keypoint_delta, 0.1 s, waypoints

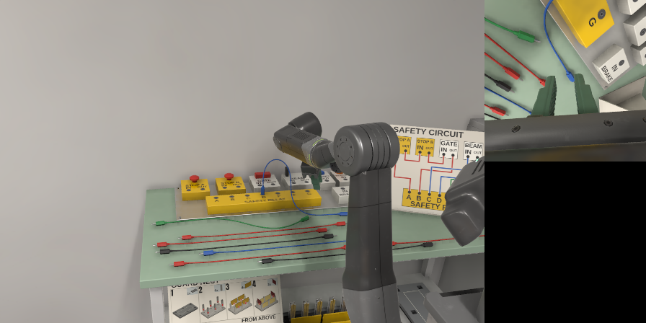R 254 598 1164, 28 92 26, 32 -34 88, 23. Base. Camera 1575, 1 41 91, 100 -2 0

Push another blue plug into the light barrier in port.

R506522523539488472528496477 B500500500
